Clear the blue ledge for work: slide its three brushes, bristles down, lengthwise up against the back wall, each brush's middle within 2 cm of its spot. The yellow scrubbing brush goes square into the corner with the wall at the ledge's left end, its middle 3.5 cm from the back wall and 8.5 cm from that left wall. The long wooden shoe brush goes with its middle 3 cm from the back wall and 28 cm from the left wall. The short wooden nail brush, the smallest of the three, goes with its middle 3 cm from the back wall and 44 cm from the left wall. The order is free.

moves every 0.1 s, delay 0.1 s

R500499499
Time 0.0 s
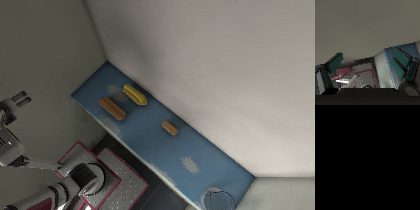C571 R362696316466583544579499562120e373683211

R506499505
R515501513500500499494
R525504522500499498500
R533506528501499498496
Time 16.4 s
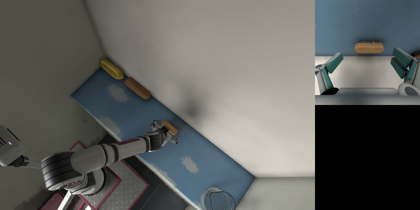C571 R517769308531588537423500564120e431667256

R500516509
R503521510500499500500
R505520509
R505516507
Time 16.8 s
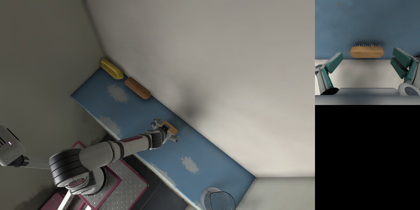C571 R518776311530588537423500563120e436668258

R504511505500500500500
R502506502
hold
hold
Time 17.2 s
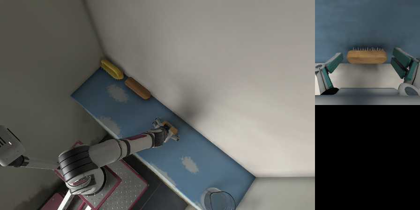C571 R519781313530588537423500563120e441670261

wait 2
R500498500500500500460
R500498500500500500460
R499498500500500500460
R499499499500500500460
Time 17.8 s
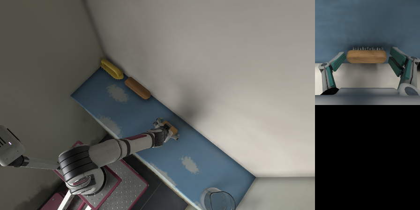C571 R520781314530588537423500563100e442670261

R499499499500500500490
R500499499500500500490
R499499501500500500490
R495500510
R490502521
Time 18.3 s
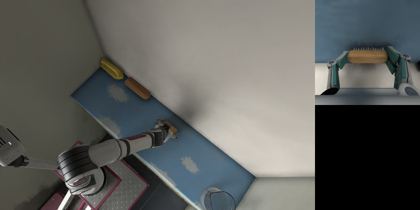C571 R519781314530588537423500563094e441670261

R485502533
R481501542
R480501545
R482501542500500500500
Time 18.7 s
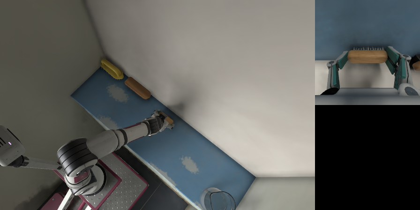C571 R513781329530588537423500564094e440670266

R485501535
R488502527
R491501519500500500500
R493501513
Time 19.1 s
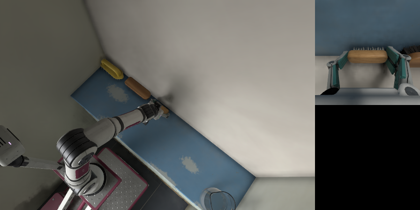C571 R508781343530588537423500564094e438671274

R496501508
hold
hold
hold
R499501500500500500514
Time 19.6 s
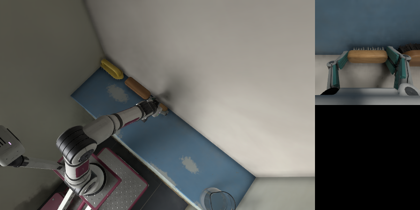C571 R507781345530588537423500564094e438672275

R499501500500500500512
hold
hold
R498492497
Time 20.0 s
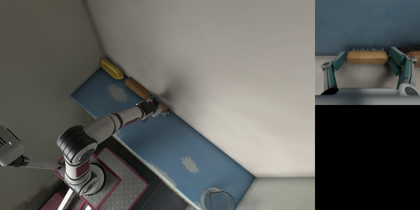C571 R507782345530588537423500564106e438672276

R494482493
R490472487500500500505
R486464483
R484460480500500500509
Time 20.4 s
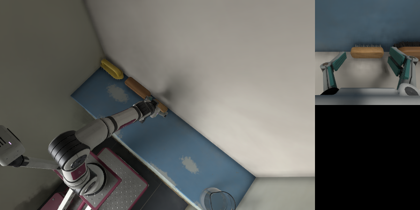C571 R504773341530588537423500564111e434669271

R483458479
R485462480500500501503
R488471485
R493482490499500500500
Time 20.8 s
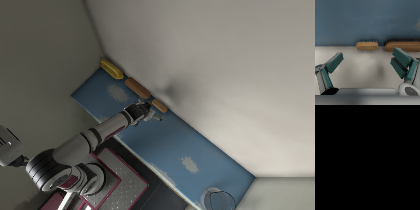C571 R497757333530588538423499564120e422666256

R497492496
R499497499
hold
hold
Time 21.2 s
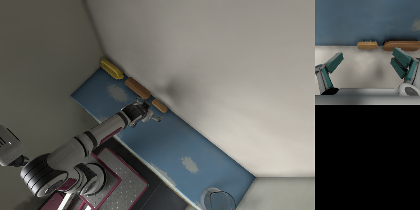C571 R496754331530588537423500564120e419665253

hold
hold
hold
hold
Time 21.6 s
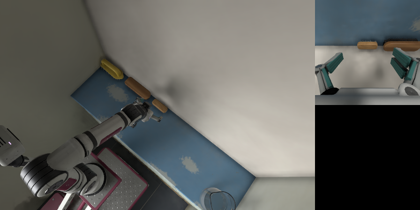C571 R496754331530588537423500564120e419665253

hold
hold
hold
hold
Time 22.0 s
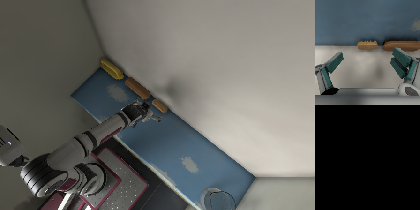C571 R496754331530588537423500564120e419665253

done
